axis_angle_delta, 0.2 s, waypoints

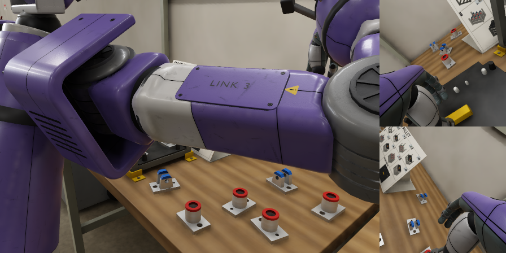R 403 -372 306, 0 0 -100, 96 29 0, 47, tips 15 16 125, 24 78 126, 7 78 126, -10 41 66. L 523 563 126, 0 0 -100, -96 29 1, 34, tips 15 -23 125, 24 -72 125, 6 -71 125, -10 -40 66. Base. Camera -201 -508 451, 75 55 -36, 59 -81 0

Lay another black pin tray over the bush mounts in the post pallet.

right position: 0.0 0.0 0.0; rotation: -0.33 0.21 0.92 0.1; gripper: 4.7; thumb: 0.0 -0.1 0.0; ring: 0.0 0.0 0.0
left position: 0.1 0.1 -1.2; rotation: 0.00 0.00 -1.00 0.5; gripper: 3.4; thumb: 0.0 0.0 0.0; index: 0.0 0.0 0.0; middle: 0.0 0.0 0.1; ring: 0.0 0.0 0.0
base: 0.0 0.0 0.0
